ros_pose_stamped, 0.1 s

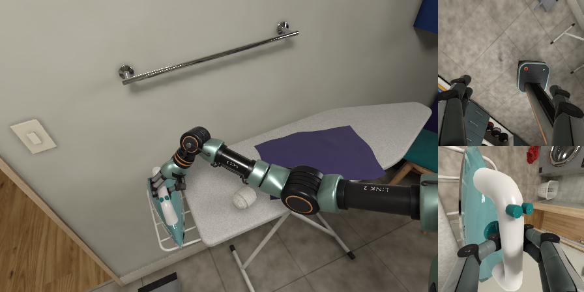R 798 -208 974, 51 39 -76, 52 56 64, 1, tips 0 -11 143, 12 7 144, -12 7 144. L 315 326 1082, 0 0 -100, 0 -100 0, 126, tips 0 75 145, 12 -74 147, -12 -74 147. Camera 352 158 1635, 36 -64 -68, -92 -39 -11
right_pose: {position: {x: 0.7976, y: -0.2083, z: 0.9741}, orientation: {x: 0.361, y: 0.867, z: 0.297, w: 0.172}}
right_gripper: {position: 0.0007}
right_thumb: {thumb_x: 0.0000, thumb_y: -0.0107, thumb_z: 0.1431}
right_index: {index_x: 0.0115, index_y: 0.0068, index_z: 0.1440}
right_middle: {middle_x: -0.0115, middle_y: 0.0074, middle_z: 0.1444}
left_pose: {position: {x: 0.3154, y: 0.3260, z: 1.0817}, orientation: {x: 1.000, y: 0.000, z: -0.001, w: 0.000}}
left_gripper: {position: 0.1261}
left_thumb: {thumb_x: 0.0000, thumb_y: 0.0751, thumb_z: 0.1454}
left_index: {index_x: 0.0115, index_y: -0.0741, index_z: 0.1465}
left_middle: {middle_x: -0.0115, middle_y: -0.0741, middle_z: 0.1465}

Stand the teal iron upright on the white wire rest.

right_pose: {position: {x: 0.7926, y: -0.2114, z: 0.9791}, orientation: {x: 0.361, y: 0.868, z: 0.296, w: 0.171}}
right_gripper: {position: 0.0436}
right_thumb: {thumb_x: 0.0000, thumb_y: -0.0337, thumb_z: 0.1441}
right_index: {index_x: 0.0115, index_y: 0.0328, index_z: 0.1450}
right_middle: {middle_x: -0.0115, middle_y: 0.0334, middle_z: 0.1454}
left_pose: {position: {x: 0.3146, y: 0.3259, z: 1.0820}, orientation: {x: 1.000, y: 0.000, z: 0.000, w: 0.000}}
